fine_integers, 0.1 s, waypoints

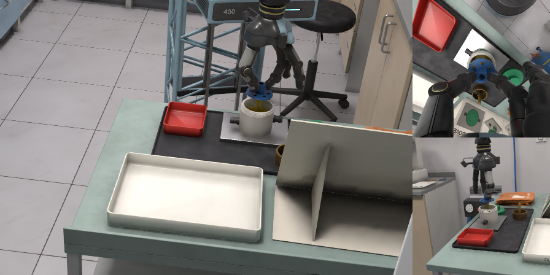R 652 -120 150, 0 0 -100, -23 97 0, 18, tips 0 -21 175, 30 94 176, 0 20 177, -30 94 176. Camera 2030 -696 920, -80 26 -54, 26 96 8
65182,-12017,15016,3625,-31184,60,1762,0,-2062,17519,3034,9411,17641,0,2031,17748,-3034,9440,17642

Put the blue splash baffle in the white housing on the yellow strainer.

65248,-12066,14901,3544,-31141,117,268,0,-1090,17135,3034,9449,17676,0,444,17163,-3034,9514,17555
